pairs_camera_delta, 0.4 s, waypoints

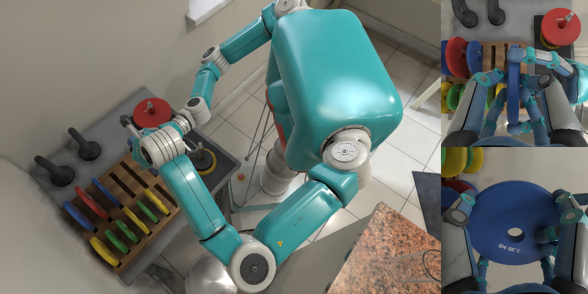R -215 25 762, -67 64 -37, -31 -70 -65, 119, tips 0 -67 124, 68 0 124, 0 66 123, -65 0 124. L -210 12 725, -45 5 89, 4 -100 8, 17, tips 0 13 123, 16 0 123, 0 -18 122, -14 0 122. Base. Camera 1670, 2 -47 -88

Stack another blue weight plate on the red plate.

R: position x=+1 y=-1 z=+0 rotation rx=-0.1 ry=-0.1 rz=+0.0 grip=-15 thumb thumb_x=+0 thumb_y=+30 thumb_z=+2 index index_x=-46 index_y=+0 index_z=+0 middle middle_x=-1 middle_y=-47 middle_z=-2 ring ring_x=+47 ring_y=+0 ring_z=-2 | L: position x=+0 y=+0 z=+0 rotation rx=+0.1 ry=-0.1 rz=+0.1 grip=+5 thumb thumb_x=+0 thumb_y=+3 thumb_z=+0 index index_x=+3 index_y=+0 index_z=+0 middle middle_x=+0 middle_y=-3 middle_z=+0 ring ring_x=-3 ring_y=+0 ring_z=+0 | base forward=+0 left=+0 turn_left=+0.0
